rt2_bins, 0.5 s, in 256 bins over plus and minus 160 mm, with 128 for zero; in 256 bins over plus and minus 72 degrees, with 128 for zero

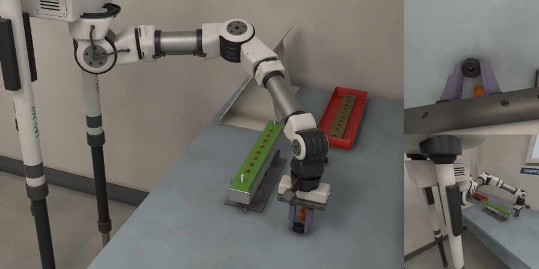R 823 -100 16, 1 0 -100, -100 2 -1, 27. Base. Camera 921 -1127 797, -29 83 -47, 94 34 3

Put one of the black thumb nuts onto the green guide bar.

0 122 128 191 128 128 128 255 128 128 128
